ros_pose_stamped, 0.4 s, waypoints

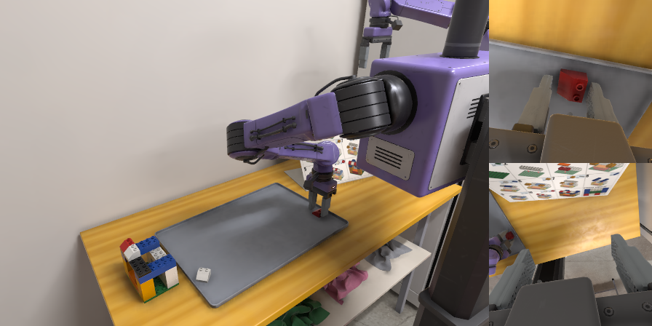R 495 -278 474, 0 0 -100, 0 -100 0, 94. L 355 50 28, 0 1 -100, -99 -17 0, 44. Base. Camera -330 700 640, 80 -42 -43, -47 -88 -2
right_pose: {position: {x: 0.4952, y: -0.2776, z: 0.4742}, orientation: {x: 1.000, y: 0.000, z: 0.000, w: 0.000}}
right_gripper: {position: 0.0940}
left_pose: {position: {x: 0.3549, y: 0.0502, z: 0.0277}, orientation: {x: -0.764, y: 0.645, z: 0.001, w: 0.003}}
left_gripper: {position: 0.0435}
base: {forward: 0.0000, left: 0.0000, turn_left: 0.000}

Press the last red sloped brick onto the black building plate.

right_pose: {position: {x: 0.4953, y: -0.2779, z: 0.4741}, orientation: {x: 1.000, y: 0.000, z: 0.000, w: 0.000}}
left_pose: {position: {x: 0.3544, y: 0.0505, z: 0.0183}, orientation: {x: -0.764, y: 0.645, z: 0.002, w: 0.003}}
left_gripper: {position: 0.0073}
